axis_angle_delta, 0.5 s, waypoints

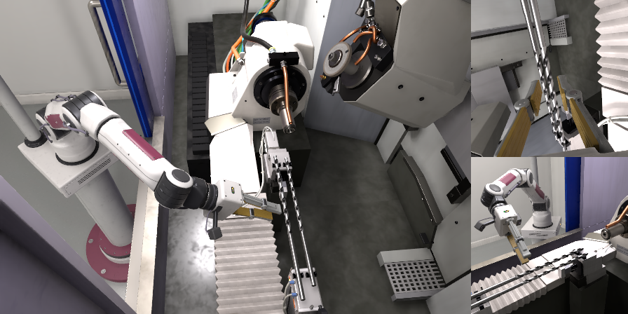R 174 -821 139, 60 -59 -54, -39 37 -84, 28. Camera -211 -1027 933, 46 40 -79, 65 -76 0

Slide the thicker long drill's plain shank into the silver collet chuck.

position: 2.5 -3.4 -2.6; rotation: 0.09 -0.68 -0.72 1.0
